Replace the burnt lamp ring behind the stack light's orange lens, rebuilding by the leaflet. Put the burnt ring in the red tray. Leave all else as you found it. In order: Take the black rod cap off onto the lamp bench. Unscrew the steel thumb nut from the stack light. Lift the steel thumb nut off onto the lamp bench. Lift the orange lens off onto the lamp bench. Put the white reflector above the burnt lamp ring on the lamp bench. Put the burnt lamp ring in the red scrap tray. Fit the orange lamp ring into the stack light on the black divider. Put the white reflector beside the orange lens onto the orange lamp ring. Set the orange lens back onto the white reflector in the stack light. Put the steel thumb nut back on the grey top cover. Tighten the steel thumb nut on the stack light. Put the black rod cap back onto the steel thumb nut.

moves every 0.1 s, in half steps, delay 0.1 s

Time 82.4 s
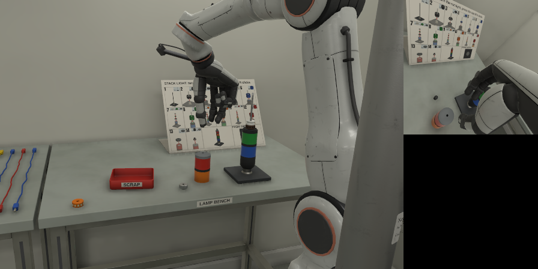C517 R511561516501600500554500584043t521534676i534599678m509598677r486557594l469555584e550484398

R555408517t500499500i500500501m500501500
R563416519t500504499i500499500m500499500r500500499l501501499
R571420521t500501500i500498500r500501500l501500500
R579430522t500502500r500500499
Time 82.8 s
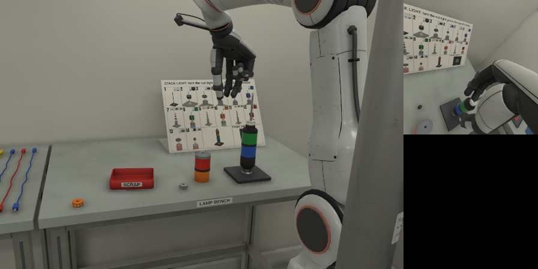C517 R523541520500600500554500584038t522537676i534597678m509597677r486557594l470556584e553483396

R583440524t500506499i499496499m500497499r500501497l500500497
R575470521t500500501i500499500m500500501r500500501l500500501
R561502519t500501500i500499500m500499500r500500501l500500501
R538526512t500497501i500501501m500501501
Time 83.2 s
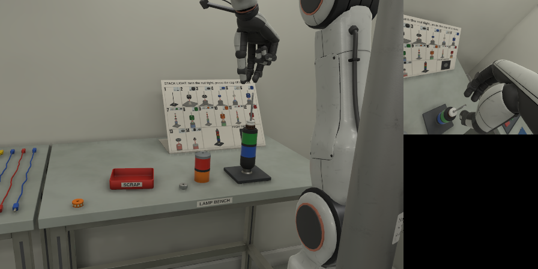C517 R540532526500600499554501584034t522540676i534594678m509595678r486557593l470555584e556483397

R514532503
R502522498
hold
hold
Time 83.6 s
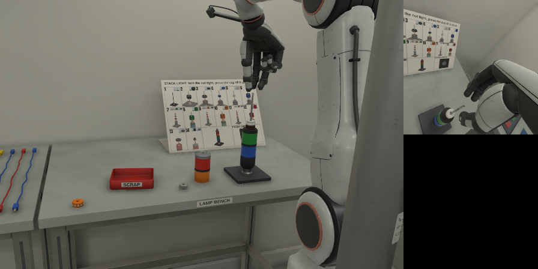C517 R543537527500600499554500584036t522538677i533595678m509595678r486557594l470555584e557483397

R500516498
R502538500
R502566500
R502584500
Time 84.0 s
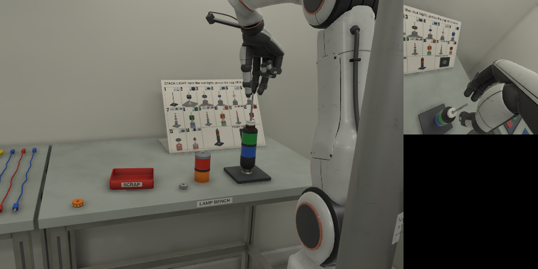C517 R543543527501600500554500584036t522538677i533595678m509595678r486557594l470555584e557483397

R500590498
R500582498
R500558498
R500536498
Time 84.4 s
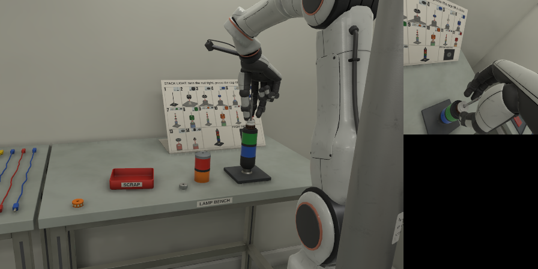C517 R543562527501600499554500584036t522538677i533595678m509595678r486557594l470555584e557483397

R502516498
hold
hold
Rt500504500i500496500m500497500
Rt500506500i500494500m500491500
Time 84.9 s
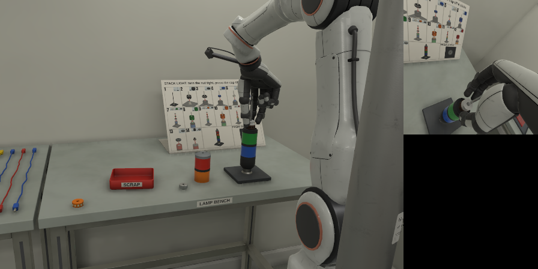C517 R544565527501600500554500584036t522538677i533595678m509595678r486557594l470555584e557483398

Rt500506500i500493500m500489500
Rt500505500i500493500m500494500
Rt500505500m500497500
Rt500503499i500498499m500498499
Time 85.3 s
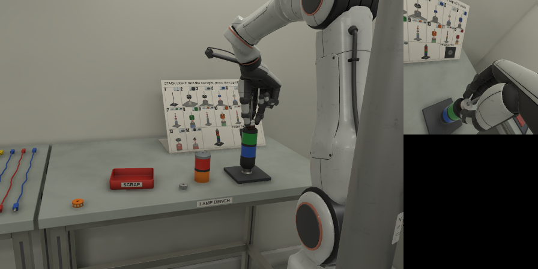C517 R544565527501600500554500584022t522544677i533587679m509586679r486557594l470555584e557483398

Rt500507498i499497499m500496498r500500497l501501497
Rt500507497i499497498m500495497r500500496l501501496
Rt500509498i499495499m500494498r500500496
Rr500500496l501501496
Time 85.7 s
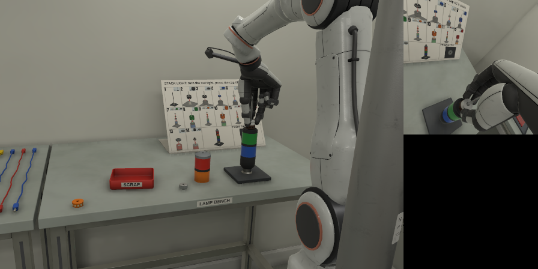C517 R544565527501600500554500584020t522545677i533586678m509585678r486557591l470556582e557483398

Rr500500496
Rr500501496l500501497
Rr500501496l500501497
hold
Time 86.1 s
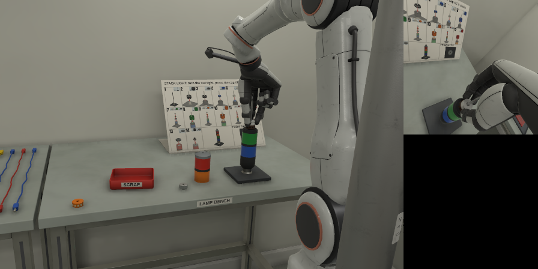C517 R544565527501600500554500584019t521545677i533586679m509585678r486557586l470557578e557483398

Rt501509498r499501496l500501497
hold
Rr500501497l500501497
R500496498
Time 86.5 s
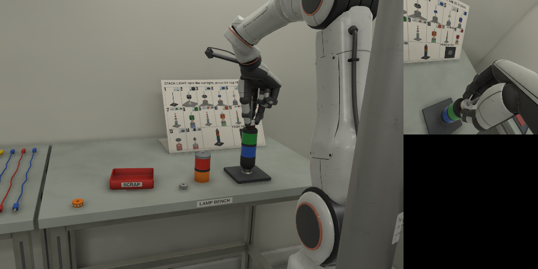C517 R544565527501600500554500584019t521545677i533586679m509585678r486558582l469558574e557483398

R500480498r500502498
R500460498
R500434498
R500416498
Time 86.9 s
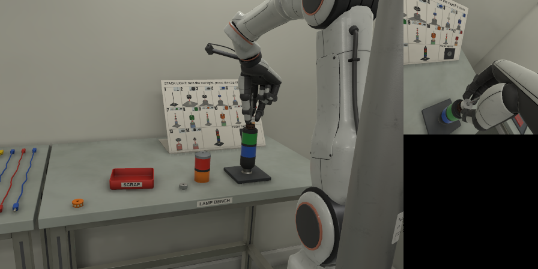C517 R544561527501600500554500584019t522545677i533586679m509585678r486560579l469559572e557483397

R500406498
R498412496t501510497i500495498r499501500
R493434488t501511497m499493497
R481460475t501511497i499494498
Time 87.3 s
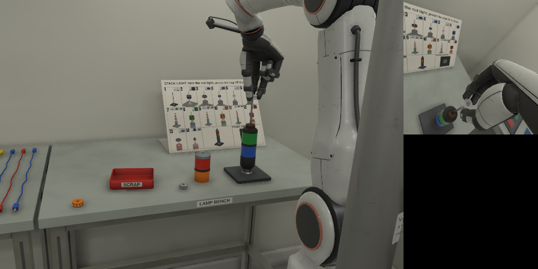C517 R544542527501600500554500584019t522546677i534586679m509586678r486560579l469559572e557483396

R462494454
R447524435t501509498m500496499
R441548427t501510497
R441560427t501511497i499493498
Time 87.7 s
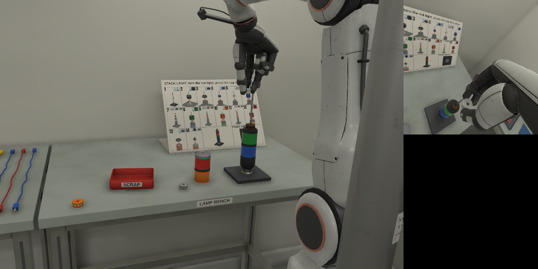C517 R536540518501600500554499584017t522546677i534586678m508583678r485561579l469559572e558482390

R449576436m500495498
R458586448
R468598460496500502500
R475606471
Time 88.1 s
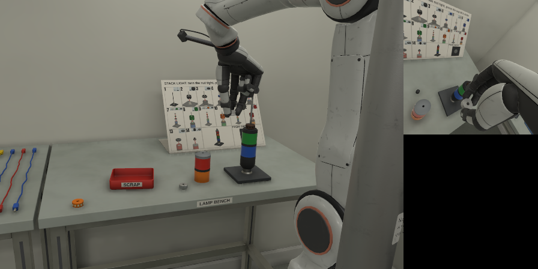C517 R525555504501600501554499584017t521547676i535586678m508583678r485561579l469559572e560481382

R485608479
R489608483
R491610488
R494608492500500502500
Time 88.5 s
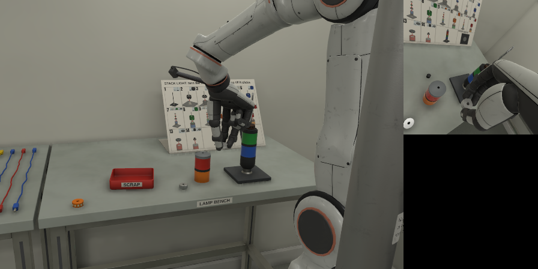C517 R520579498501600499554500584016t521547676i535586678m508582678r485561579l469559572e558481385

R498604494
R500590498
R500568498
R500544498t503510497i498492497m500498499
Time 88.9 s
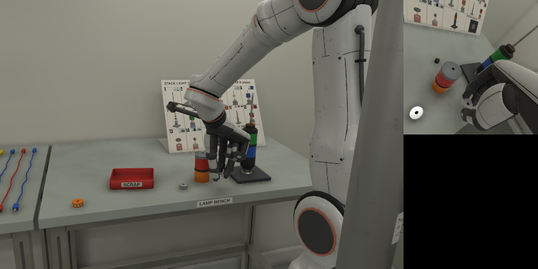C517 R519602497501600499554501584016t521547676i535586678m508582677r485561579l469559572e553483393

R500524500
R500512500t503508498i498493498
R502506500t502507499m501500500
Rt502508498i499494499
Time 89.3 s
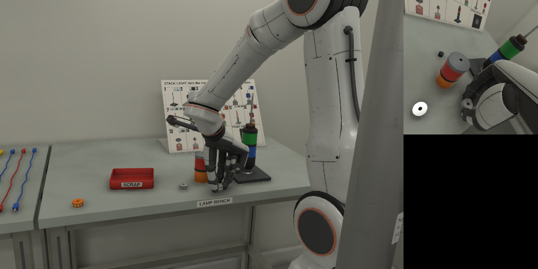C517 R519609497500600499554501584016t521547676i534586678m508582677r485561580l469559572e551484397

Rt503509498m500499500
R502504498t503510497i498493498m500498499
R500500500t503511497
hold
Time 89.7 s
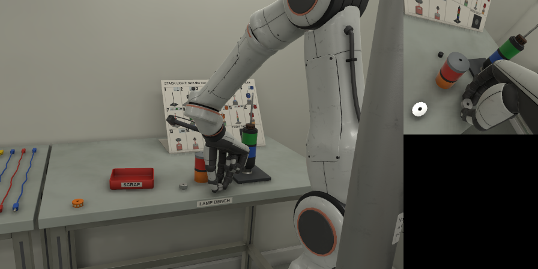C517 R519609497500600500554500584016t522546676i534586678m509582677r485561579l469559572e551483397

hold
Rt502511497
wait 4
Rt501510497
Rt501505499i499497499m500499500r501500500l499500500
Rt501500500i500501500m500501500
